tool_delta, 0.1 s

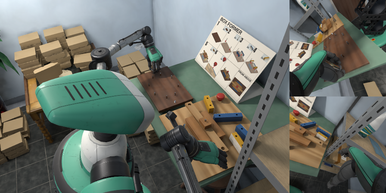R 137 737 409, 0 100 0, 98 0 20, 96, tips 15 -12 123, 21 106 124, 4 106 125, -13 107 122, -28 104 102. L -18 900 1114, 0 100 0, -49 0 87, 20, tips 25 -30 124, 24 -67 125, 4 -62 125, -9 -42 57, -22 -40 52. Base. Camera 1743, -6 71 70, 100 8 0

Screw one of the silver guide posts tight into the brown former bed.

R500500500i500500500r500500500 L501500501500501500514t493507501i500496500m502489500r499501504l501502504 B500500500
